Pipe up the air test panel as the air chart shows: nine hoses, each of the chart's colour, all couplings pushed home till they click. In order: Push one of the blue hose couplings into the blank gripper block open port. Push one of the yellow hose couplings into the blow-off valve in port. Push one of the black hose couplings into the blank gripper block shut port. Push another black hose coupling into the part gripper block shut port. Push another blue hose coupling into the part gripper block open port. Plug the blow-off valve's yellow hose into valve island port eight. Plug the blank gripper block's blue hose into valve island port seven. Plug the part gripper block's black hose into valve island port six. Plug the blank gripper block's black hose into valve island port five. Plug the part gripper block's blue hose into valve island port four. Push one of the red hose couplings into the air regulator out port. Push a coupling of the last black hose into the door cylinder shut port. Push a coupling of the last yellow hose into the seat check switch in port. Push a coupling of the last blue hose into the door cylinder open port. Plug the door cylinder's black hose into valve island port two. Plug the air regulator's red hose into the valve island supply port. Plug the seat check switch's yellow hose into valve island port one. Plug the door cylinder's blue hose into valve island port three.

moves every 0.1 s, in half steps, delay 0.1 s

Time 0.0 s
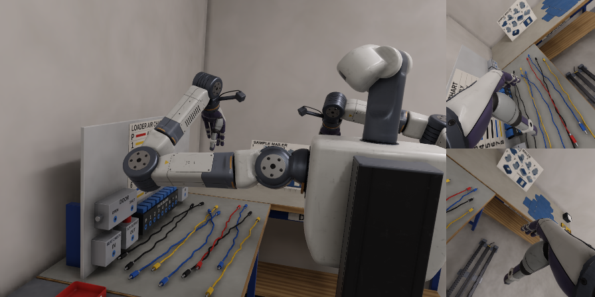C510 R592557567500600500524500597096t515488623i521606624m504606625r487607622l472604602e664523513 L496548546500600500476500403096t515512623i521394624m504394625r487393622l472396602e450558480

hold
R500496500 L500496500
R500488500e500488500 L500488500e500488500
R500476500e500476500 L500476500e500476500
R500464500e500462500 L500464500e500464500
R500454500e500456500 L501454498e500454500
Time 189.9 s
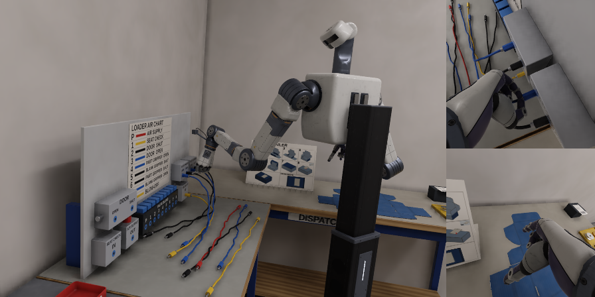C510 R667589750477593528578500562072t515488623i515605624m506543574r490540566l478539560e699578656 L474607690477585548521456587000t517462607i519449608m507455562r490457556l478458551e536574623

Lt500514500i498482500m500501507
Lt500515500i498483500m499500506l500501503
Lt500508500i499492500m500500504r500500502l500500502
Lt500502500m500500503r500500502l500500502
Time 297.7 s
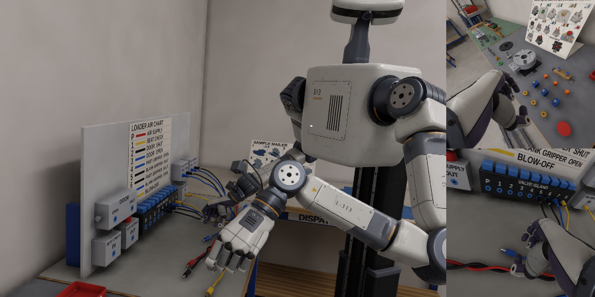C510 R495635574479593471417499556018t517523606i517570608m506544574r490540566l478539560e591556614 L501589412470593519552500585019t517476606i517430607m506456574r490460566l478461560e605572403

hold
hold
hold
hold
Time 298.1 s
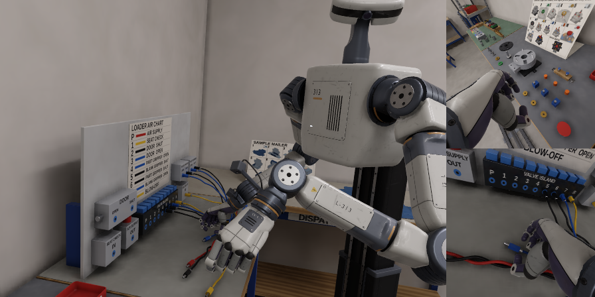C510 R495639573480593470416500555018t517523606i517570608m506544574r490540566l478539560e590558612 L501589412470593519552500585019t517476606i517430607m506456574r490460566l478461560e605572403

hold
R499510504495502490500t500505500i500495500
R499520510487504481500
R497528513486504477500i500495500
R494530513484502478500
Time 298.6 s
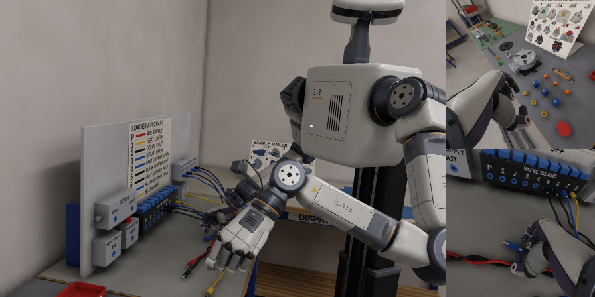C510 R496641574485593467417507556013t517527606i517566608m506544574r490540566l478539560e586557615 L501589412470593519552500585019t517476606i517430607m506456574r490460566l478461560e605572403

R495532509491502486500t500501500i500498500
R499530504t500502500
R501518498t500499499i500497499
R505516497500500497500t501505497i501494498m500500497r500500498l501501498
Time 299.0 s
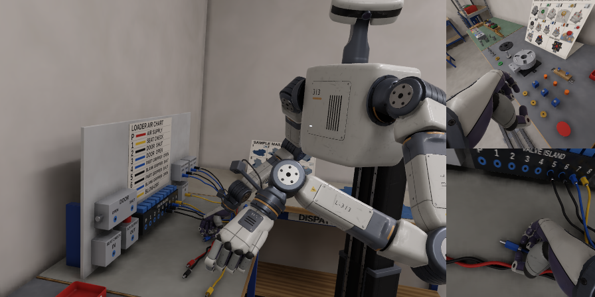C510 R494646576493592461419518556009t517529607i518562606m507544574r490540566l478539560e579556618 L501589412470593519552500585019t517476606i517430607m506456574r490460566l478461560e605572403

Rt501510496i502489496r500500497l501500497
Rt501510496m500500497l501500497
Rt500498502i499507504m500500502r500500502l500500502
Rt499495504i497513507r500500502l500500502
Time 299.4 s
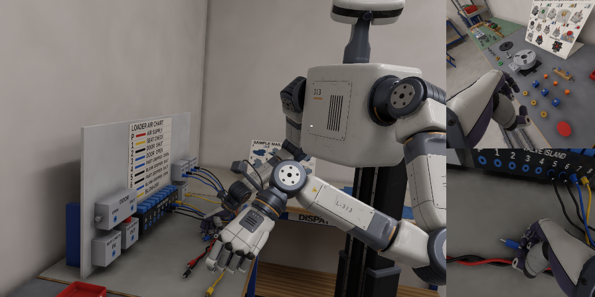C510 R494647576493592461419518556000t518535604i520553603m507544571r490540563l479539557e579556618 L501589412470593519552500585019t517476606i517430607m506456574r490460566l478461560e605572403

Rt499494504i497515507r500500502
Ri497515506l500500501
Rt500497501i497515506
Ri497514505
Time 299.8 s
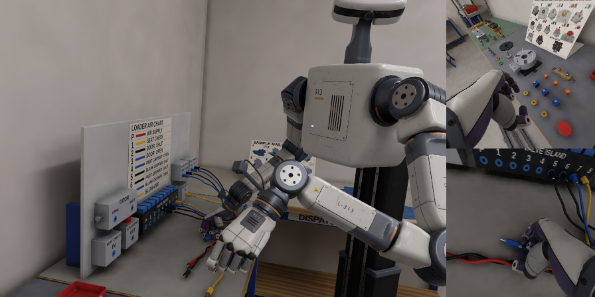C510 R495647575493592461419518556007t517529608i519559606m507544574r490540566l479539559e579557618 L502589412469593519552500585019t517476606i517430607m506456574r490460566l478461560e605572403

Rt500503500i498506505
Rt500506499i499499503
Ri500498502
Rt500505499i500497501
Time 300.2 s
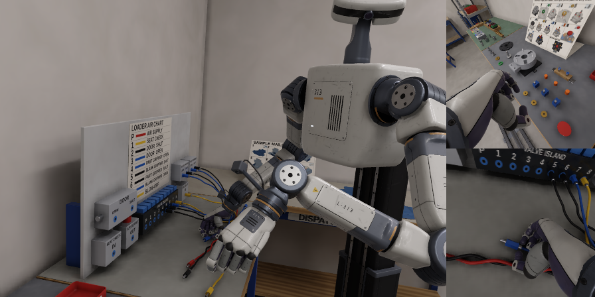C510 R495647575492592461419517556006t517531608i518560607m507544574r490540566l479539560e580557617 L502589412469593519552500585019t517476606i517430607m506456574r490460566l478461560e605572403

Ri500497501
Ri500497501
Rt500502499i500497501
Rt500503499i500497501
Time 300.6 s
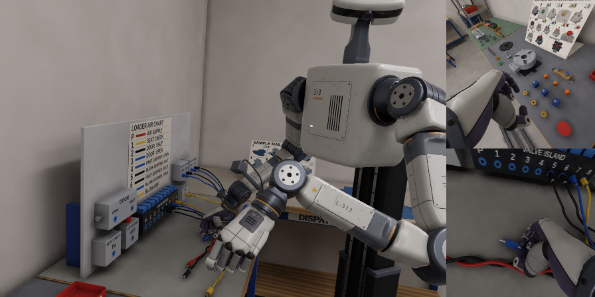C510 R494647576492592461419517556000t517536607i519556607m507544574r490540566l479539560e579557618 L501589412470593519552500585019t517476606i517430607m506456574r490460566l478461560e605572403

Rt500504500i500497501
Rt500505500i500496501
Rt500505499i500501500
Rt500504497i500498499
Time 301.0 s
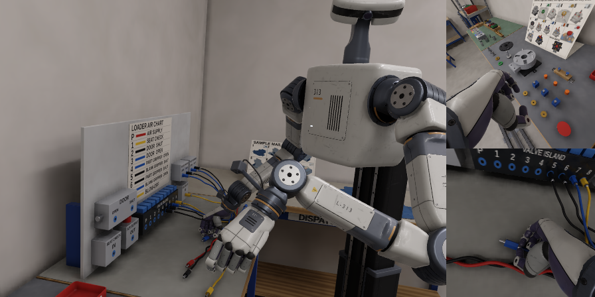C510 R494647576492592461419517556000t517537608i519554608m507544574r490540566l479539560e579556618 L501589412470593519552500585019t517476606i517430607m506456574r490460566l478461560e605572403

Rt502511493i502491495m500500498r500500498l500500498
Rt503517489i503484491m500500497r500500497
R507512498t503520487i503482489m500500497l501500497
R505506497m500500497r500500497l501501497
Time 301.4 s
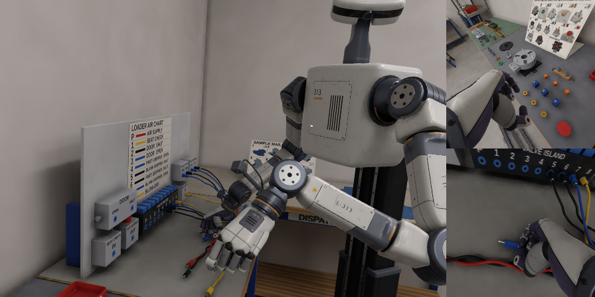C510 R494647576493592461419517556000t518538607i520554607m507544572r490540564l479539558e579556618 L501589412469593519552500585019t517476606i517430607m506456574r490460566l478461560e605572403

R507502498m500500497r500500497
R508490499m500500497l500500498e494486513
R506476500t503519487m500500497r500500497l500500498
R503460500i503484489m500500497l500500498
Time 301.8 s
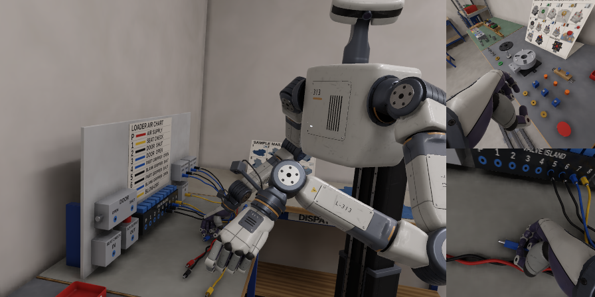C510 R495646575494592461420519556000t518539607i519553607m507544568r491540561l479540555e579555619 L501589412470593519552500585019t517476606i517430607m506456574r490460566l478461560e605572403

R503452500t502515491i502488493m500500497r499501497l500501498
R501462498t501510494i501492496m500500497l500501498
R500482500m500500497l500501498
Rm500501498r500501499
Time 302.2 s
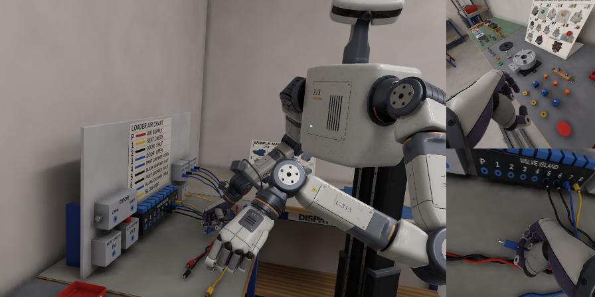C510 R496638575494592461420519556000t517538607i519553607m507544565r490541557l478541552e579551622 L501589412470593519552500585019t517476606i517430607m506456574r490460566l478461560e605572403

Rl500501499
Rr500502499
hold
R497494500502504501500
R486478504505516507500
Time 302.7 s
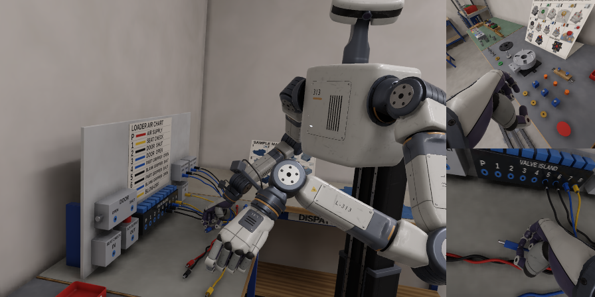C510 R496638576494592461420519556000t517538607i519554608m507545563r490543556l478542551e579550623 L501589412470593519552500585019t517476606i517430607m506456574r490460566l478461560e605572403

R474468509512530513500
R460470515520548520500i502491495e541572424
R453478520526560522500t502513492i502489494e527592396
R446484525527566521500t502515490i502488492e504598384
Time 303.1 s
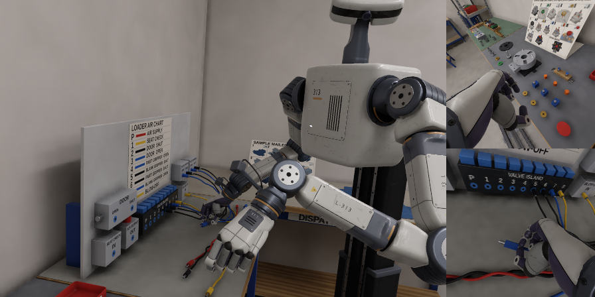C510 R490633578480593470431508572000t518538607i519553608m507545563r490543556l478542551e585558615 L501589412470593519552500585019t517476606i517430607m506456574r490460566l478461560e605572403

R445490529528568517500t502517489i502486491e476592383
R444496536525570511500t502519487i502485489e449582388
R445500542520572507500t503520486i503483488e425568394
R446504546517574505500e406554404
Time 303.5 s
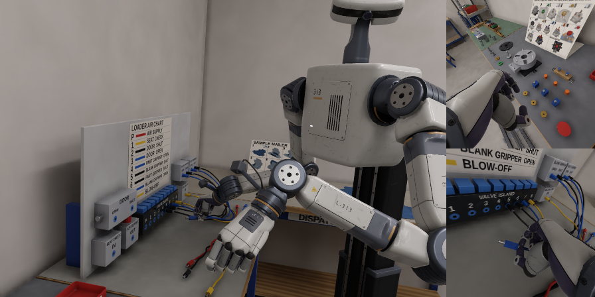C510 R479630585462593501470487595000t517538607i519553607m507545563r490543556l478542551e581576592 L501589412470593519552500585019t517476606i517430607m506456574r490460566l478461560e605572403

R442506548514574502500
R431512551513574501500
R428520546511562499500
R441526531507538498500
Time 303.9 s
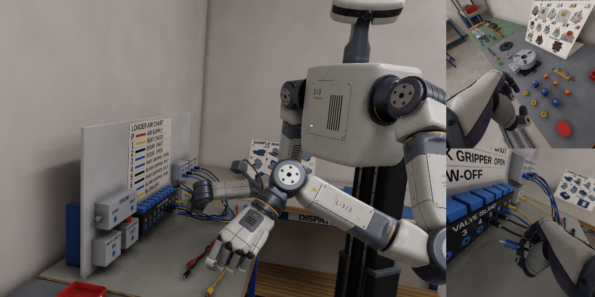C510 R468631596468590528519478595000t517539607i519553607m507545563r490543556l478542551e560584575 L501589412470593519552500585019t517476606i517430607m506456574r490460566l478461560e605572403

R461524517504516498500
R483514507
Rt503519487i503484489
Rt502515491i502488493r500501499
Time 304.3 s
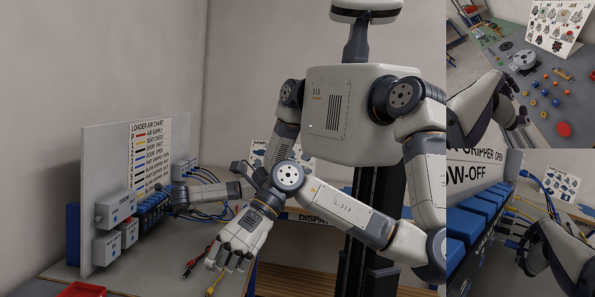C510 R459636601474590536536474590000t517539607i519553607m507545563r490543556l478542551e544583569 L501589412470593519552500585019t517476606i517430607m506456574r490460566l478461560e605572403

Rt501510494i501492495m500501499l500500499
hold
Rt502510494i502492495
Rm500499501
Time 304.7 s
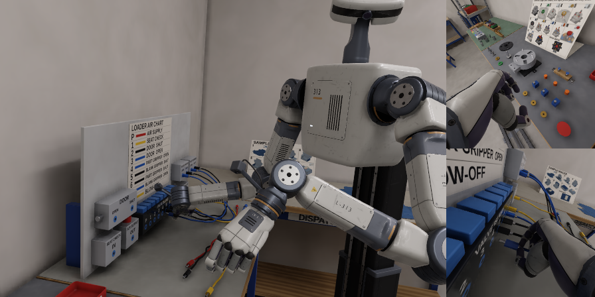C510 R459636601474590536535474590000t517538607i519554608m507546562r490544555l478542550e544583569 L501589412470593519552500585019t517476606i517430607m506456574r490460566l478461560e605572403

Rl501500501
hold
hold
hold
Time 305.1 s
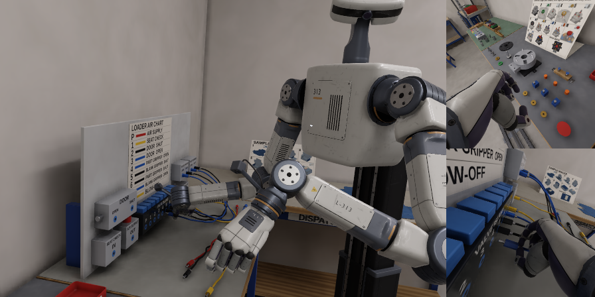C510 R459636601474590536535474590000t518538607i521553608m507545563r490544555l478542551e544583569 L501589412470593519552500585019t517476606i517430607m506456574r490460566l478461560e605572403

hold
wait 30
R492500493
R485500490
R487500491
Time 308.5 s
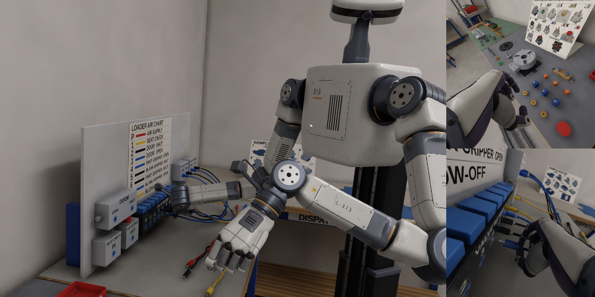C510 R459636601474590536535474590000t518538607i521554608m507545563r490544555l478542551e543583569 L501589412470593519552500585019t517476606i517430607m506456574r490460566l478461560e605572403

R495500496
hold
hold
hold
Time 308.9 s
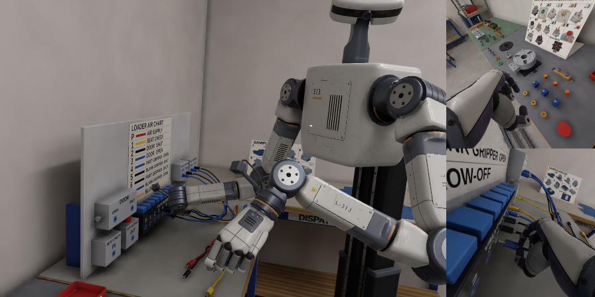C510 R457636599474590536535474590000t518538607i521554608m507545563r490544555l478542551e542583568 L501589412470593519552500585019t517476606i517430607m506456574r490460566l478461560e605572403

hold
hold
hold
hold
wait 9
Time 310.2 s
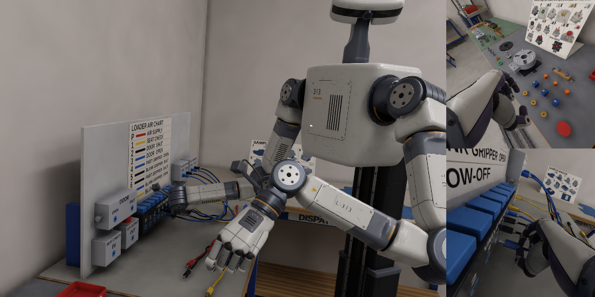C510 R457636599474590536535474590000t518538607i521554608m507545563r490544555l478542551e542583568 L501589412470593519552500585019t517476606i517430607m506456574r490460566l478461560e605572403

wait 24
R497500500
R494498500
R492498501
R490498502
R492498503
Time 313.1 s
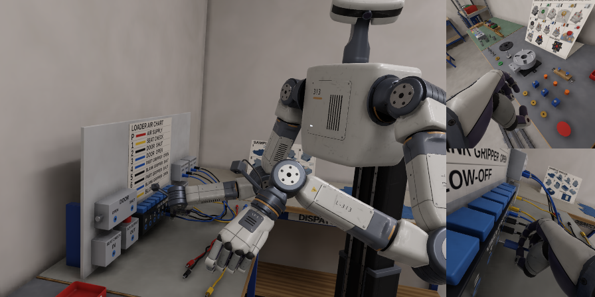C510 R457635599474590536535474590000t518538607i521554608m507545563r490544555l478542551e541583568 L501589412470593519552500585019t517476606i517430607m506456574r490460566l478461560e605572403

R492496503
R490494502t501512492i500490494
R489496501t502514491i501488493
Rt502516490i501486492
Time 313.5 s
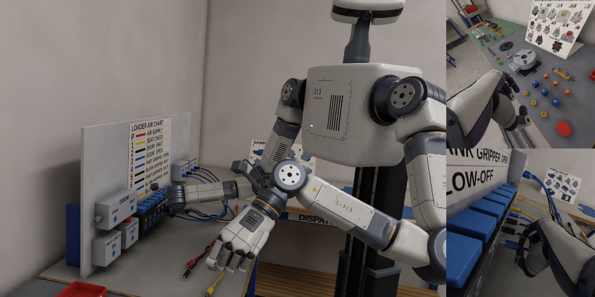C510 R456635600474590536535474590000t518538607i521554607m507545563r490544555l478542551e540583568 L501589412469593519552500585019t517476606i517430607m506456574r490460566l478461560e605572403

R490498502t503518488i503485490
Rt504519487i504483489
Rt504520486i504483488
R496498502
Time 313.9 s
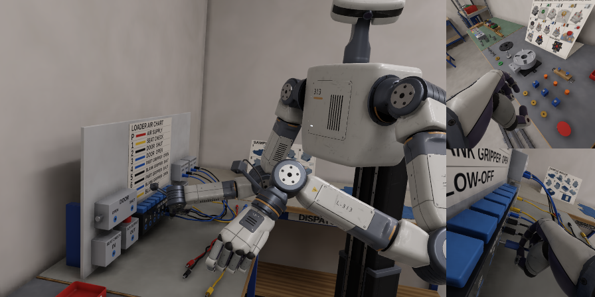C510 R456635600474590536535474590000t517539607i519554607m507545563r490544555l478542551e540583568 L501589412469593519552500585019t517476606i517430607m506456574r490460566l478461560e605572403

R503500500
R507502498
R510504498
R508504499t503516489i503486491
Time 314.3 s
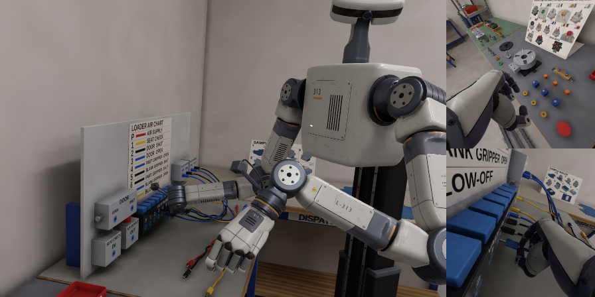C510 R456635600474589536535474590000t517539607i519553607m507545563r490544555l478542551e541583568 L501589412470593519552500585019t517476606i517430607m506456574r490460566l478461560e605572403

Rt502511493i502490494m500501499l500500499
Rt502510494i502492495
hold
Rl500500501
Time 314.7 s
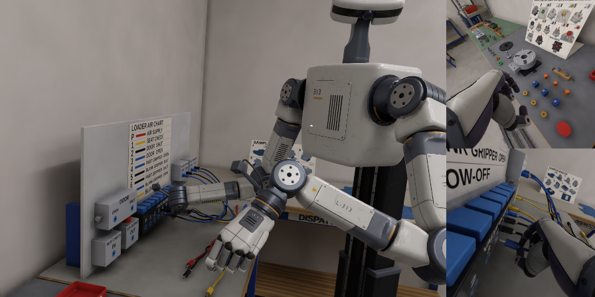C510 R457636600474589536535474590000t518538607i520554608m507546562r490544555l478542550e542583568 L501589412470593519552500585019t517476606i517430607m506456574r490460566l478461560e605572403

Rm500499501
hold
R500502500
R500504500
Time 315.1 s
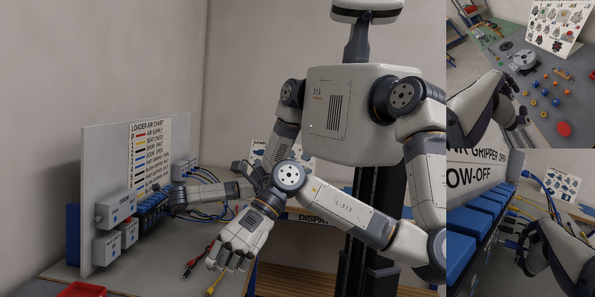C510 R457636600474590536535474590000t518538607i522553607m507545563r490544555l478542551e542583568 L501589412470593519552500585019t517476606i517430607m506456574r490460566l478461560e605572403

R494504500
R492502501
R490500502
R493498502
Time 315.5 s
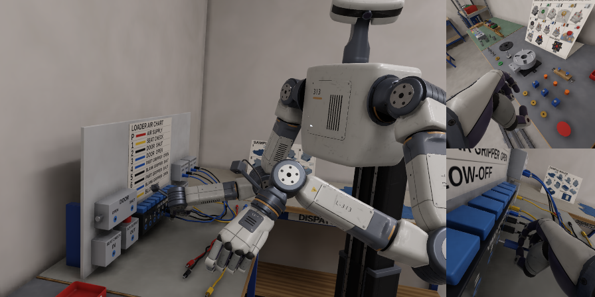C510 R456636600474590536535474590000t518538607i522553607m507545563r490544555l478542551e541583567 L501589412470593519552500585019t517476606i517430607m506456574r490460566l478461560e605572403

R493496502
R493494502
Rt501511493i499491495
R494498500t501513492i499489494
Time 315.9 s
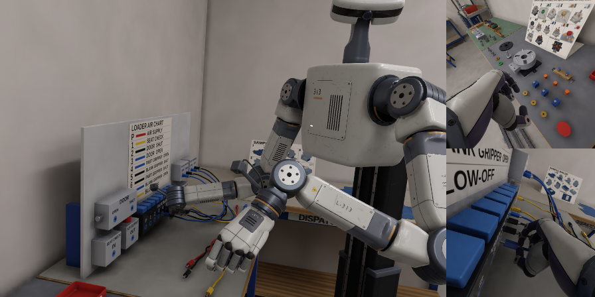C510 R455636600474590536535474590000t518538607i522553607m507545563r490544555l478542551e540583567 L501589412470593519552500585019t517476606i517430607m506456574r490460566l478461560e605572403

Rt501515491i499488493
Rt502517489i500486491
Rt502518487i502484489
R496496502t503520486i503483488
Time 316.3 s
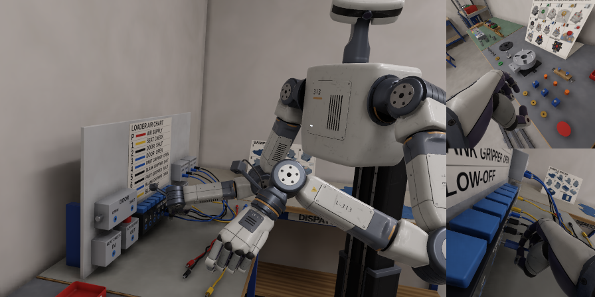C510 R455636600474590536535474590000t517539607i519554607m507545563r490544555l478542551e539583567 L501589412470593519552500585019t517476606i517430607m506456574r490460566l478461560e605572403

R493494502
R485492502
R476496506
R475498507
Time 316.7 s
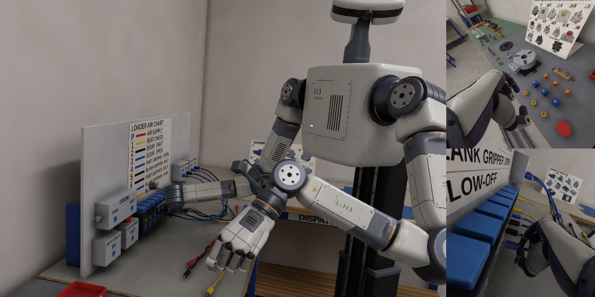C510 R454635600474590536535474590000t517539607i519554607m507545563r490544555l478542551e539582567 L501589412469593519552500585019t517476606i517430607m506456574r490460566l478461560e605572403

R476498506
R478498504
hold
R489500504
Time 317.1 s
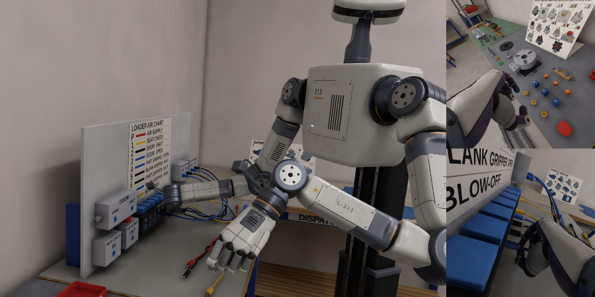C510 R452635600475590536535474590000t517539607i519554607m507545563r490544555l478542551e536582567 L502589412469593519552500585019t517476606i517430607m506456574r490460566l478461560e605572403

R500500500
R506500500
R506500500
R504500498t503518488i503484490
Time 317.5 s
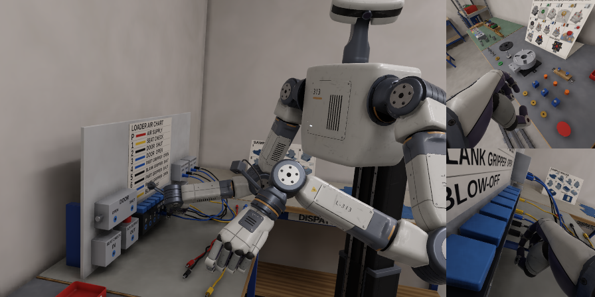C510 R453635600474589536535474590000t517539607i519553607m507545563r490544555l478542551e538582567 L501589412470593519552500585019t517476606i517430607m506456574r490460566l478461560e605572403

Rt502514492i502488493m500501499l500500499
Rt502510495i502492496
Rt502510494i502491495
Rt500505496i499496497m500499503r500499502l501500501
